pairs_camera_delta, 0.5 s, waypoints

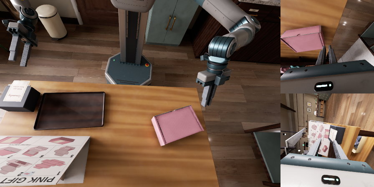R -589 -155 609, -2 98 -20, -11 20 97, 52. L 314 45 601, 7 83 56, 94 -24 23, 12. Base. Camera 1482, 11 -43 -90

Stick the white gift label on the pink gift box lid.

R: position x=-7 y=+18 z=+25 rotation rx=-4.6 ry=-0.3 rz=-0.3 grip=-18 | L: position x=+0 y=+0 z=+0 | base forward=+0 left=+0 turn_left=+0.0
